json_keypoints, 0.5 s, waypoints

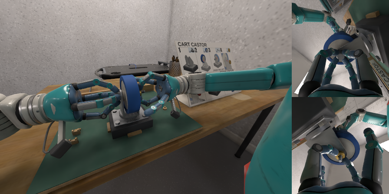R 347 -205 122, 30 95 0, -24 8 97, 16, tips 0 -16 110, 75 0 122, 0 14 110, -76 0 122. L 364 -148 122, -30 -95 1, -19 5 -98, 16, tips 0 15 123, 14 0 123, 0 -14 123, -15 0 123. Base. Head -41 26. Camera 147 -61 227, 68 -60 -43, -66 -75 0
{"right": {"points": [310.7, -319.5, 122.0, 351.6, -206.7, 104.1, 342.8, -203.8, 139.3], "thumb": [0.0, -15.6, 110.3], "index": [75.1, 0.0, 121.8], "middle": [0.0, 14.2, 110.5], "ring": [-76.3, 0.0, 121.7]}, "left": {"points": [400.7, -33.1, 121.3, 361.1, -146.6, 104.4, 367.9, -148.5, 139.8], "thumb": [0.0, 15.3, 122.9], "index": [14.5, 0.0, 122.7], "middle": [0.0, -14.2, 123.2], "ring": [-15.4, 0.0, 122.8]}, "base": [0.0, 0.0, 0.000], "head": [-0.721, 0.449]}

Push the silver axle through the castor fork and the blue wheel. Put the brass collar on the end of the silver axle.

{"right": {"points": [309.9, -320.3, 121.5, 352.1, -207.9, 98.7, 341.0, -204.2, 143.4], "thumb": [0.0, -21.1, 110.8], "index": [75.3, 0.0, 121.3], "middle": [0.0, 19.6, 111.0], "ring": [-76.5, 0.0, 121.6]}, "left": {"points": [400.3, -33.6, 121.6, 362.1, -147.5, 112.0, 366.1, -148.6, 132.8], "thumb": [0.0, 2.4, 116.0], "index": [1.4, -1.0, 116.5], "middle": [3.0, 3.8, 113.2], "ring": [1.6, -1.0, 113.8]}}
